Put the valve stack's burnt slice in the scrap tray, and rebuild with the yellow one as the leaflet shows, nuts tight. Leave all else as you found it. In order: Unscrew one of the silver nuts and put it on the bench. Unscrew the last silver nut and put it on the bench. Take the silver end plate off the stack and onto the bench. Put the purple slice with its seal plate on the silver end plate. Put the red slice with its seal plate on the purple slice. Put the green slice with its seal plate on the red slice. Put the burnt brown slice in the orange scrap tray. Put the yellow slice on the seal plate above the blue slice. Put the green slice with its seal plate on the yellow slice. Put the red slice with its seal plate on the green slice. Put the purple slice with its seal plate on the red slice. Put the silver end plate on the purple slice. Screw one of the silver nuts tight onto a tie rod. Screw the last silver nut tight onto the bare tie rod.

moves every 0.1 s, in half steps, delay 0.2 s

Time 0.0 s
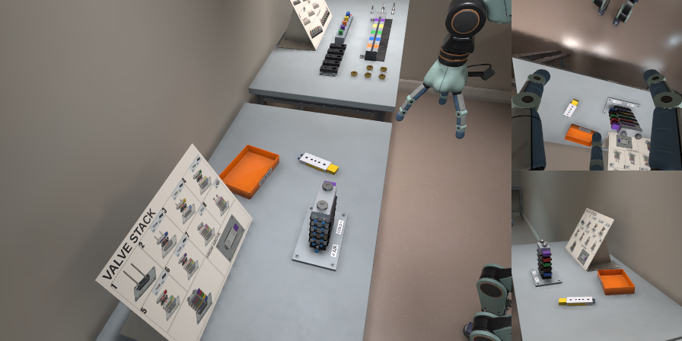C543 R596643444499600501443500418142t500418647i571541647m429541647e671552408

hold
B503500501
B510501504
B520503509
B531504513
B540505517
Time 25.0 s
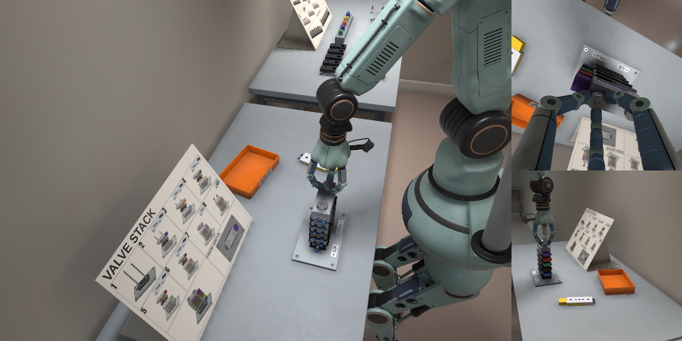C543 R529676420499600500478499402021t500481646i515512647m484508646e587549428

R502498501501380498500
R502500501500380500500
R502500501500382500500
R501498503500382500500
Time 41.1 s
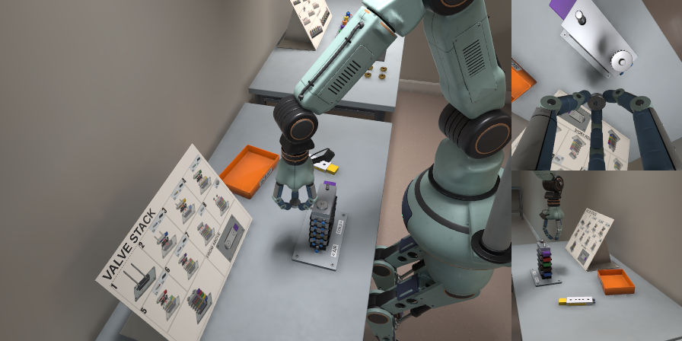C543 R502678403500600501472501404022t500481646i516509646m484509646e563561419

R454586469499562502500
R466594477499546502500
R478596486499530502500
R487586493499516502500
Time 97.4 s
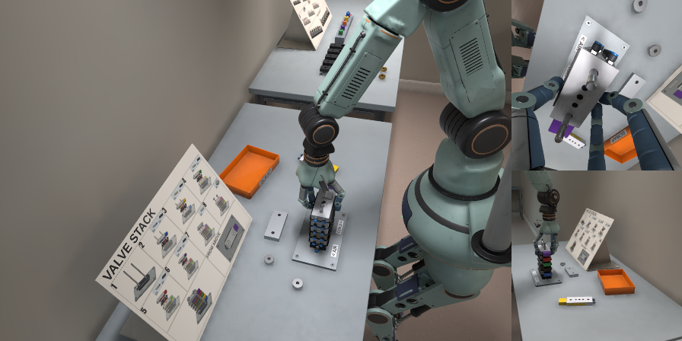C543 R520688417500600500406500533039t500439647i509506647m491506647e570556426

Rt500505500i498498499m502498499
R501500498501500498500t500516499i488492491m514491491
R503500499t500527498i478485482m524485482
Rt500534495i472481474m530481474
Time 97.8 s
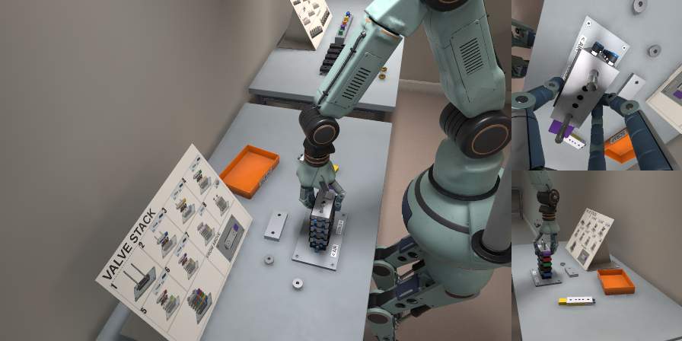C543 R520688416500600500406500533036t500440646i506506647m493506647e570556425

Rm528481475
Rt500533495
Ri472482474m528482475
hold
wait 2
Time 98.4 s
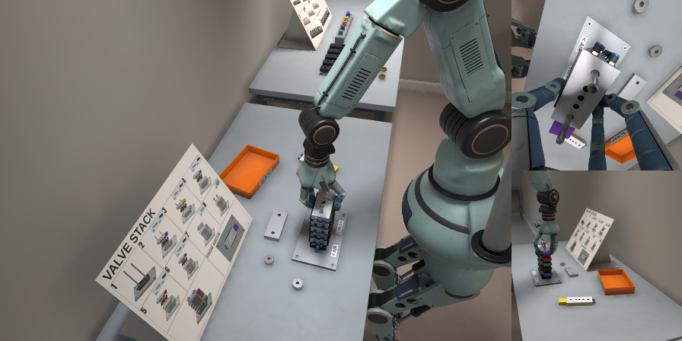C543 R520688416500600500406500533033t500442646i505506646m495506646e570556425

R500488500
R500474500
R500456500
R500442500
R500432500
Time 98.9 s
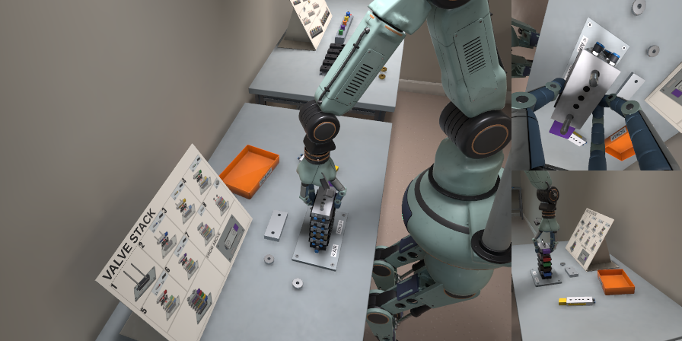C543 R520683416500600500406500533033t500442646i505506646m495506646e575554426

R498430499
R493436502
R485446505
R474476514
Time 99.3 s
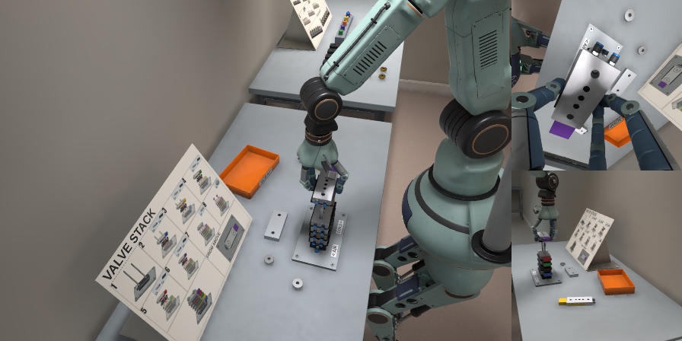C543 R520669416500600500406500533033t500442646i505506646m495506646e585550427

R461508520500498500500
R446540525
R434560530
R429572532
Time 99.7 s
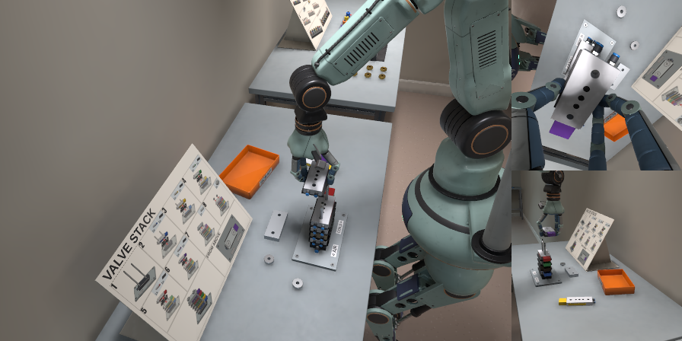C543 R512669420500600500405500532033t500442646i505506646m495506646e579552428

R428576534
R433580533
R441582528
R459582519
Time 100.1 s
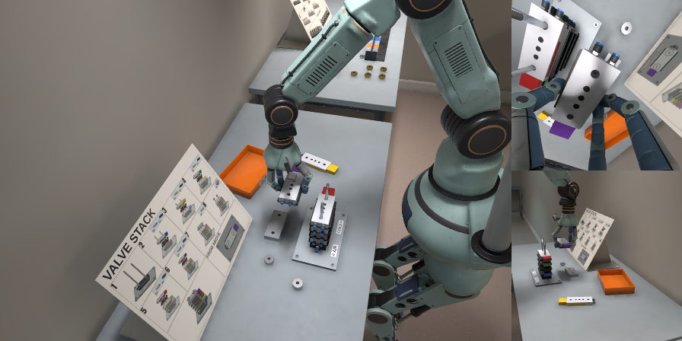C543 R497685428501600500405501532033t500442646i505506646m495506646e559563429

R474578512
R487562506
R495540502
R500518500
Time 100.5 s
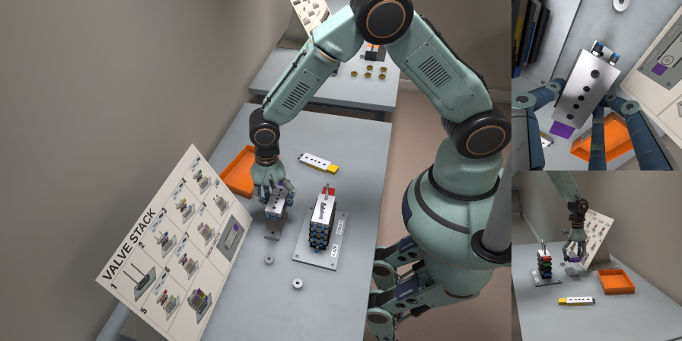C543 R490703431500600500405500532033t500442646i505506646m495506646e546573431

hold
hold
R500500500
hold
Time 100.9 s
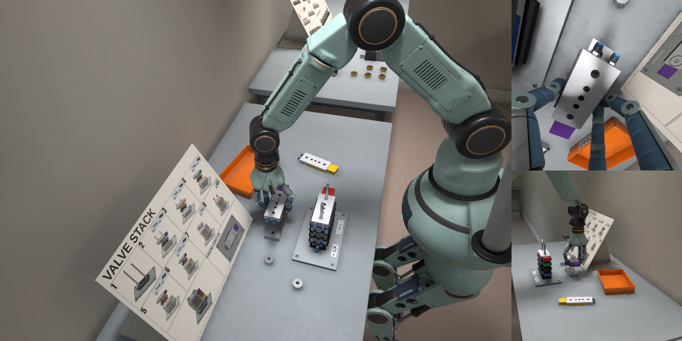C543 R490704431500600500405500532033t500442646i505506646m495506646e545575431

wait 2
R498508495498500499500t500529496i475483478m525483478
R496520488t500527497i477484481m523484481
R495534483497500497500t500525498i479485483m521485483
R493540483t500524498i480486484m520486484
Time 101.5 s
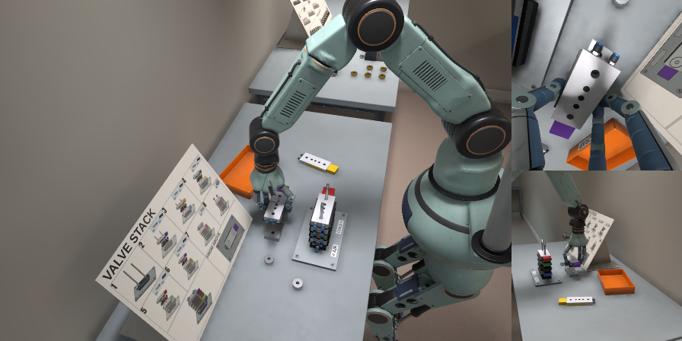C543 R489706430500600499405500532033t500442646i505506646m495506646e544576430

R495538490498500499500t500523498i481486485m519486485
R498528495t500522498
R501516498m518487486
R501512498i482487486
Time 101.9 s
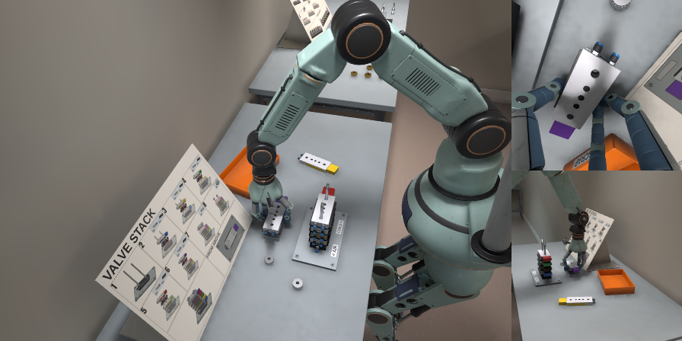C543 R488714427501600498405502532033t500442646i505506646m495506646e539582430

Rt500521499m518487487
Ri482487487
hold
hold
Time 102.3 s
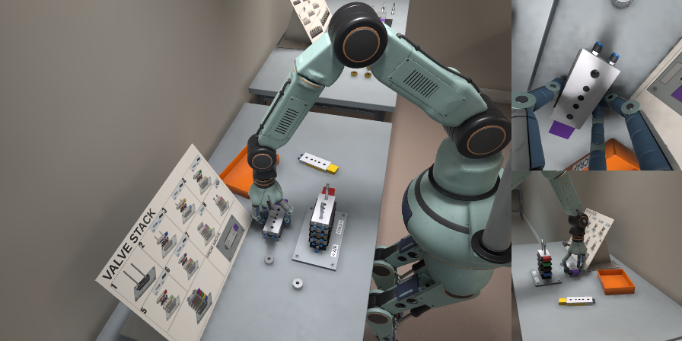C543 R488715427501600498405502532034t500441646i506506646m494506646e538583429

Rt500490499i504502500m496502500
Rt500486498
R500502500t500486497m496502500
Rt500491498i504502500m496502500
Rt500499501i503501500m497500500
Rt500503503i502500501m498500501
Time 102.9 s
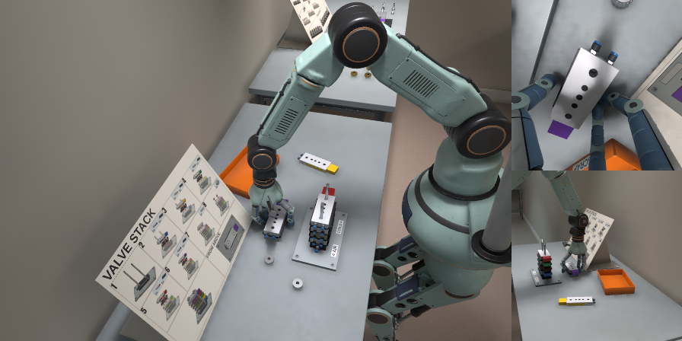C543 R488716427501600498405502532049t500427644i509507646m490508646e538583429

Rt500503503m499499501
Rt500500501
Rt500497500i500499500
Rt500496500
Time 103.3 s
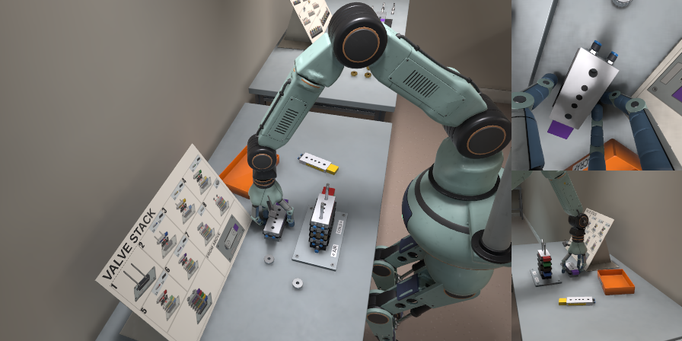C543 R488716427501600498405502532050t500428647i512508647m488507647e538583429

hold
Rt500499500
R500498500
R497490501
R497478503
R497456503
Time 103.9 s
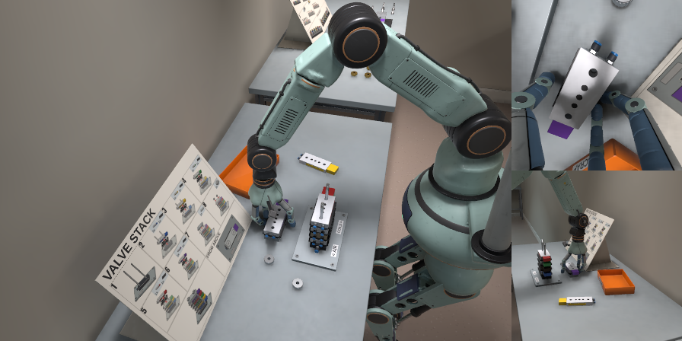C543 R488715427501600498405502532052t500425647i512507647m488507647e538582430

R497434501
R500416500
R501404498
R503400499
